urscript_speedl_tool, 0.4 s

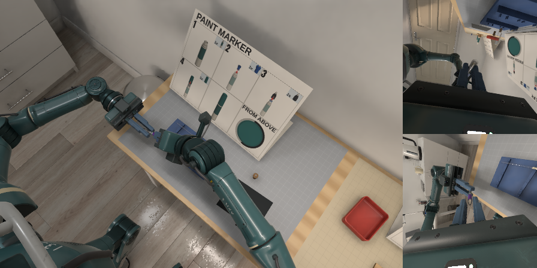R -111 716 307, -58 64 50, 74 67 0, 15. L -159 767 347, 76 9 -64, 64 0 77, 10. Base. Camera 898, 0 91 40, 100 0 0

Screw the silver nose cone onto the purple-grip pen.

speedl(in_tool([-0.002, 0.000, 0.001, 0.01, -0.01, -1.97]), a=5) # right
rq_move(220) # right
speedl(in_tool([0.000, 0.000, 0.000, 0.00, 0.00, 0.00]), a=5) # left
rq_move(254) # left
set_base([0.000, 0.000, 0.000])
